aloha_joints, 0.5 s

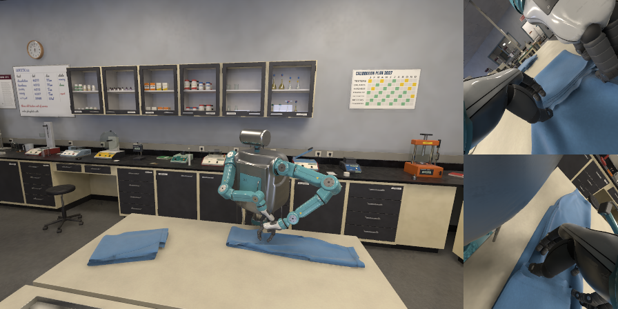R joints 49 -17 -88 86 -129 79 160, 191 195 50, 11 -21 -97, -45 86 -24, 31, tips 15 24 124, 21 70 126, 4 70 125. L joints 23 88 -72 124 28 6 20, 297 266 50, 17 -24 -96, -57 77 -29, 32, tips 15 -23 124, 21 -70 126, 4 -70 126. Torso joints 340. Base. Camera 1293 959 778, -70 -69 -18, -70 71 1
[0.396, 1.529, -1.255, 2.157, 0.490, 0.099, 0.351, 0.33, 0.015, -0.023, 0.124, 0.021, -0.070, 0.126, 0.004, -0.070, 0.126, 0.852, -0.298, -1.544, 1.495, -2.243, 1.372, 2.789, 0.33, 0.015, 0.024, 0.124, 0.021, 0.070, 0.126, 0.004, 0.070, 0.125, 0.340, 0.000, 0.000, 0.000]

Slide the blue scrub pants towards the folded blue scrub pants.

[0.040, 1.654, -0.831, 2.273, 0.024, 0.035, 0.907, 0.33, 0.015, -0.023, 0.124, 0.021, -0.070, 0.126, 0.004, -0.070, 0.125, 0.902, -0.276, -1.494, 1.580, -2.192, 1.363, 2.835, 0.33, 0.015, 0.023, 0.124, 0.021, 0.070, 0.125, 0.004, 0.071, 0.125, 0.333, 0.000, 0.000, 0.000]
